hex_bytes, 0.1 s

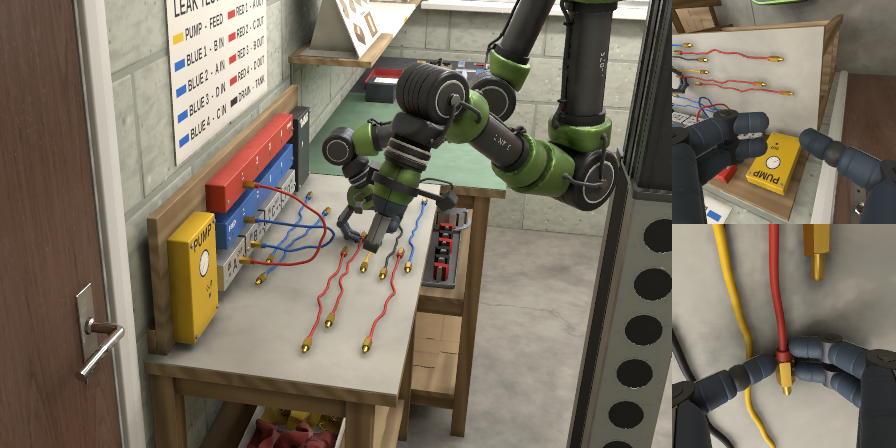R 78 755 1641, -6 100 1, -98 -6 20, 12, tips 0 -15 127, 12 13 131, -12 15 131. L 74 471 1039, -15 90 42, -36 35 -87, 24, tips 0 21 129, 12 -20 130, -12 -20 130. Base. Camera 1614, 1 40 92, 100 -2 0

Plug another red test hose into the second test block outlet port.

7FC8017EE800800800F918008427D98007DF7DE8007D17E6800800800800800800CF0800800800800800800800800800800800800
